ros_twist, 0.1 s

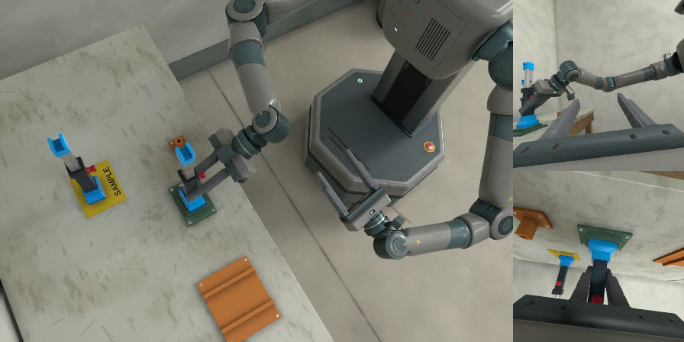R 883 -47 849, 85 -14 -51, 16 99 0, 30. L 555 126 844, 1 -94 35, -100 -1 1, 90. Base. Camera 1060 330 1914, -29 -27 -92, -77 64 6

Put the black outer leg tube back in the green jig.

right_twist: {linear: {x: -0.002, y: 0.001, z: -0.029}, angular: {x: 0.00, y: 0.00, z: 0.00}}
right_gripper: {position: 0.000}
left_twist: {linear: {x: 0.004, y: -0.001, z: -0.002}, angular: {x: 0.00, y: 0.00, z: 0.00}}
left_gripper: {position: 0.090}
cmd_vel: {linear: {x: 0.000, y: 0.000}, angular: {z: 0.00}}
